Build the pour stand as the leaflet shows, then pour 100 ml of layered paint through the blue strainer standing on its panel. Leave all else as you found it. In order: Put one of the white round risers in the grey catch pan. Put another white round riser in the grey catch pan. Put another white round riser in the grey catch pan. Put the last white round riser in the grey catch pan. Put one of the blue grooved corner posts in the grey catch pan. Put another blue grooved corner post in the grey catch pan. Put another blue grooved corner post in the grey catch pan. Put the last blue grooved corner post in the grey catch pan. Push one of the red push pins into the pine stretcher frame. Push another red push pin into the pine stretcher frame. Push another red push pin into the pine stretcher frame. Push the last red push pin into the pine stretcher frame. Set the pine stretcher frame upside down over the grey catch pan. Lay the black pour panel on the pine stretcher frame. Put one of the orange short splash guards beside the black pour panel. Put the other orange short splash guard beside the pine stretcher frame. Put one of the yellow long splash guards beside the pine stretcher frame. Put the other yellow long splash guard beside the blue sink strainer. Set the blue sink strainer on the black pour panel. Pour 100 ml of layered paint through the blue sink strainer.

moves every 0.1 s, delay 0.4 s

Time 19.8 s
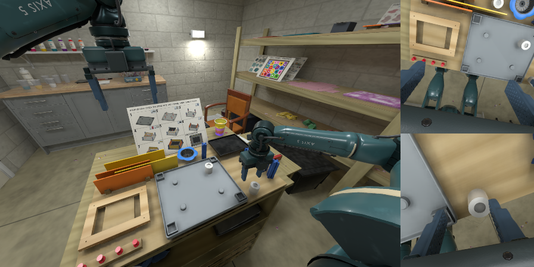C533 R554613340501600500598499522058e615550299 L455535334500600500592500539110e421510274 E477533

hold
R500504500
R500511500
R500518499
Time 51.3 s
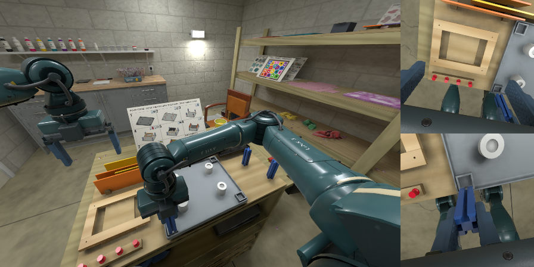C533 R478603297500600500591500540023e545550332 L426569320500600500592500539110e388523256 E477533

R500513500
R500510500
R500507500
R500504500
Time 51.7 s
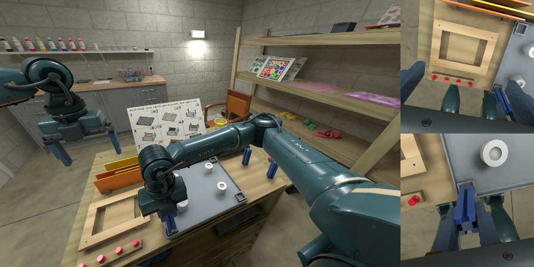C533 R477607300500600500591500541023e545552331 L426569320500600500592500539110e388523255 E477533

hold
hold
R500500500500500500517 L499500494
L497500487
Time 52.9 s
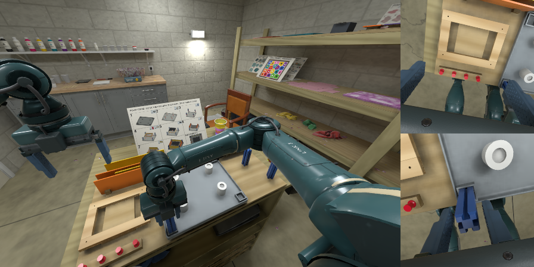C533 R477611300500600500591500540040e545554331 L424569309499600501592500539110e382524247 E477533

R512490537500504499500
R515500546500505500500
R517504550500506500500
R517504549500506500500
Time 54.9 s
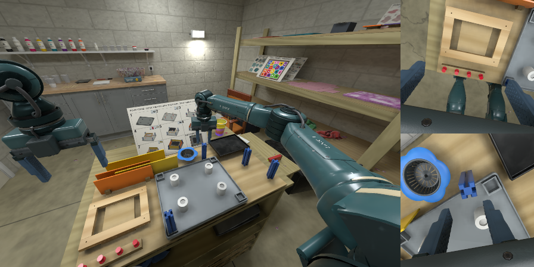C533 R505600384500600499600501507043e558547332 L423569307499600500592500539110e381524246 E477533

R500506500
R500513500
R499520500
R499524500500499500500
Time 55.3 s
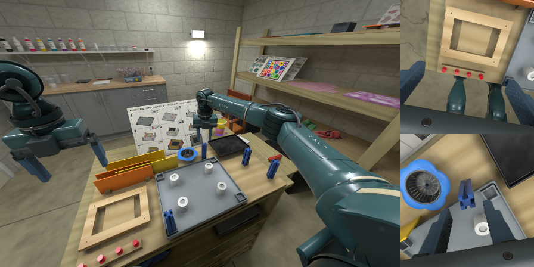C533 R506600387500600500600500506043e556547332 L423569307500600500592500539110e381524246 E477533

R500524499
R500520500
R500513500
R500507500
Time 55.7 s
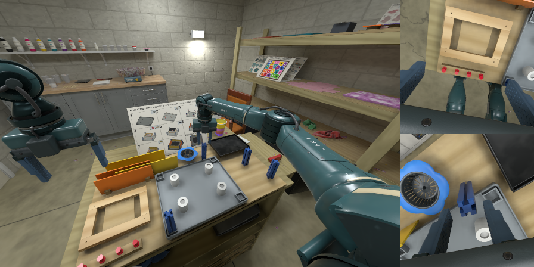C533 R505606387500600500600500506043e556549332 L423569307500600500592500539110e381524246 E477533

R500503500
hold
hold
R500500500500500500466
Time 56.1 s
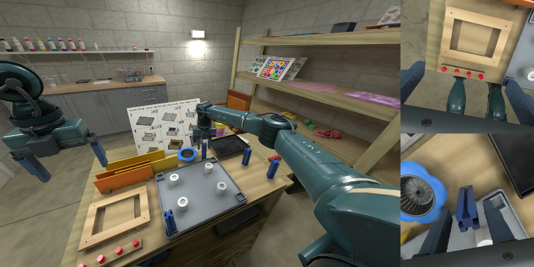C533 R505613387500600500600500507043e555553332 L423569307500600500592500539110e381524246 E477533

hold
hold
hold
hold
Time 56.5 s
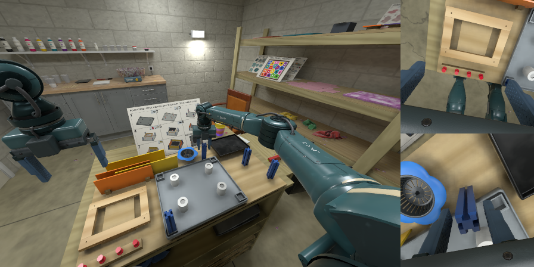C533 R505614387500600500600500507042e555553332 L423569307500600500592500539110e381524246 E477533

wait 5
R499494499
R498486499
R495474496500499500500
R490465492500498500500
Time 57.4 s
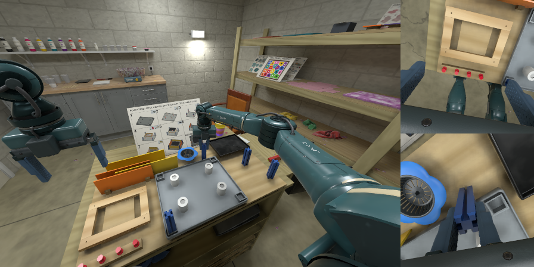C533 R505614387500600500600500507023e555553332 L423569307500600500592500539110e381524246 E477533

R485457489500497500500
R481456486500496500500
R476463482499495500500
R472474479499494499500
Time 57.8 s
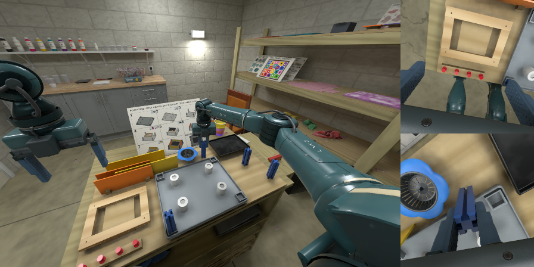C533 R504608387500600500600500507023e555551332 L423569307500600500592500539110e381524246 E477533

R466489475500494499500
R461501471500493500500
R460508469500492501500e481499499
R459509469500491501500e478501498
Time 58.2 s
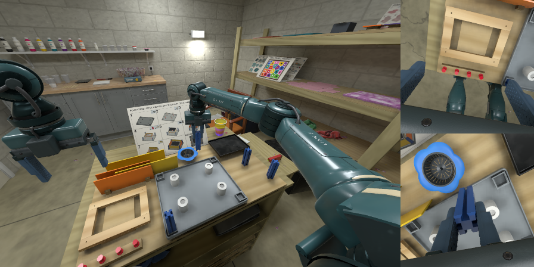C533 R496590380499600500599501513023e553543332 L423569307500600500592500539110e381524246 E477533

R459511470500492500500
R461515471499492500500
R464522473500493500500
R469526477500494500500
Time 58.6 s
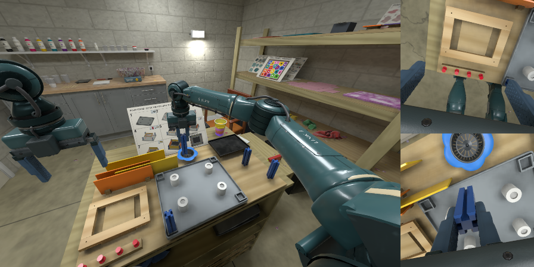C533 R480588368500600500597500524023e545541332 L423569307499600500592500539110e381524246 E477533

R477523482500495500500
R485516489500497501500
R493508495
hold
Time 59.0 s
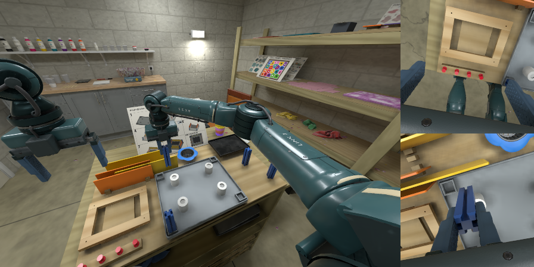C533 R463595355500600500593500536023e533544330 L423569307499600500592500539110e381524246 E477533

hold
hold
hold
R499503503
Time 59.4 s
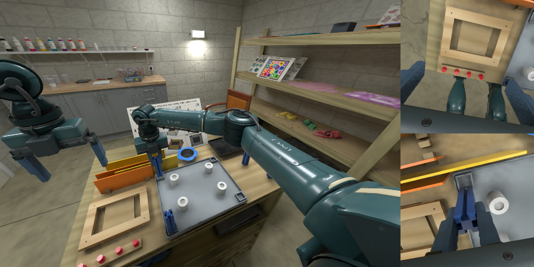C533 R455603350500600500592500540023e527548328 L423569307499600500592500539110e381524246 E477533

R497506507
R497510508
R497513507
R498514503
R499513500
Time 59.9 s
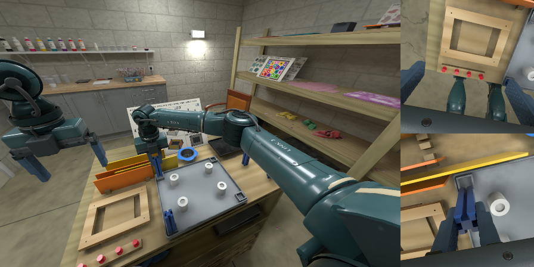C533 R455604351500600500592500540023e526548328 L423569307500600500592500539110e381524246 E477533

R500510500
R500508500
hold
R500501500
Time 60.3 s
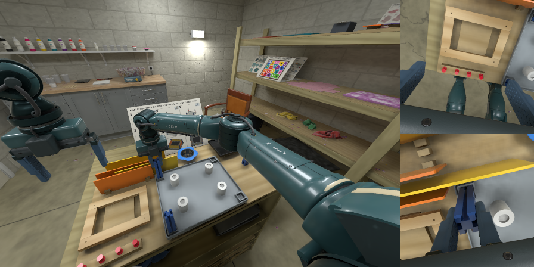C533 R454609353500600500592500540023e524551327 L423569307500600500592500539110e381524246 E477533

hold
hold
R500501500500500500517
hold
hold
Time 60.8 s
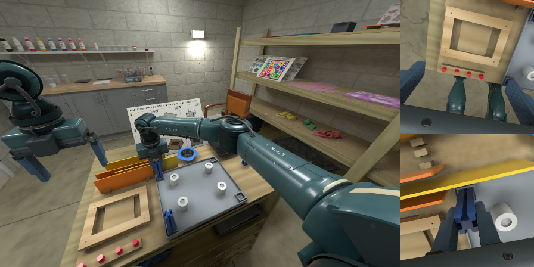C533 R454612353500600500592500540023e524552327 L423569307500600500592500539110e381524246 E477533

hold
hold
R500499501
R500494501
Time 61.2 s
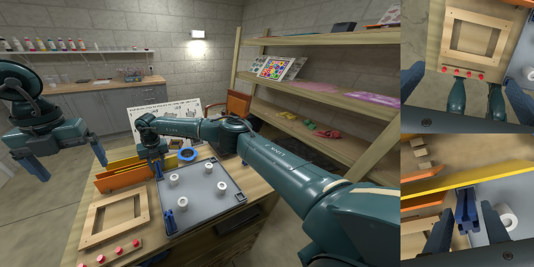C533 R454612353500600500592500540040e524553327 L423569307500600500592500539110e381524246 E477533

R500487500
R501477500500501500503
R503467500
R510466502500504500500
R523475505500509500500
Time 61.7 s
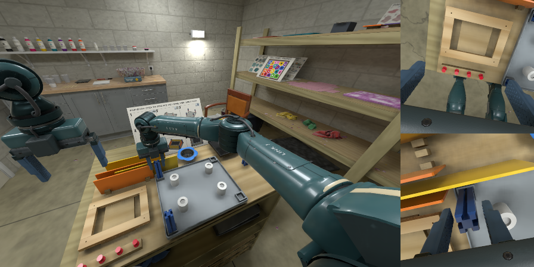C533 R454610353500600500592500540040e524552327 L423569307500600500592500539110e381524246 E477533

R536487508500514500500
R546497510499517500500 L501500500
R551502510499519500500
R552504510500519500500
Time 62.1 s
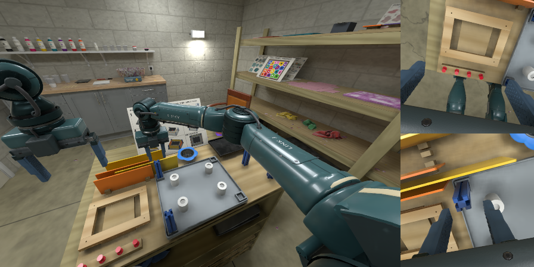C533 R457597354500600500594500535043e526546328 L423569307500600500592500539110e381524246 E477533

R552504511500520500500
R552504511499520499500
R551503511499519499500
R552503511500519500500
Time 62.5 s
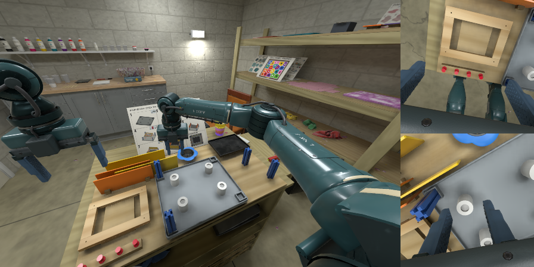C533 R477596358499600500600501510043e545545332 L423569307500600500592500539110e381524246 E477533

R552504510500520500500
R552504510500520500500
R551503511500519500500
R551503511499519500500
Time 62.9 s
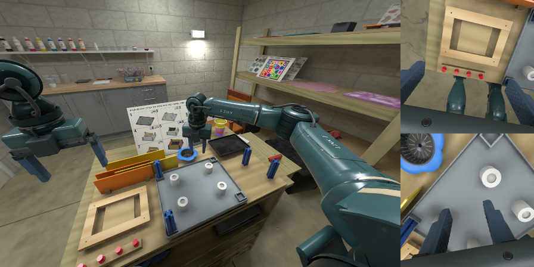C533 R500597363499600500598501480043e565546331 L423569307500600500592500539110e381524246 E477533

R551503511499519499500
R552503511500520499500
R551501511500520500500e527495483
R550499511500519500500 Le501496499
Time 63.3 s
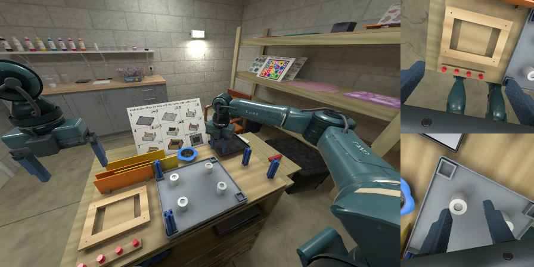C533 R523599368499600501587501451043e583547325 L423569307500600500592500539110e381524246 E477533

R543499509500516499500
R531500506500511499500
R517500504500506500500
R507499502500503500500
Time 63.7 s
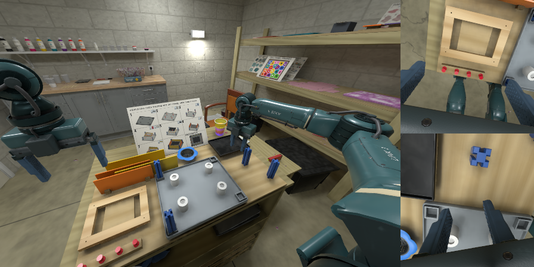C533 R546599373499600500569501427043e596546318 L423568307500600500592500539110e381524246 E477533

hold
R500500500
hold
R500503501500502500500
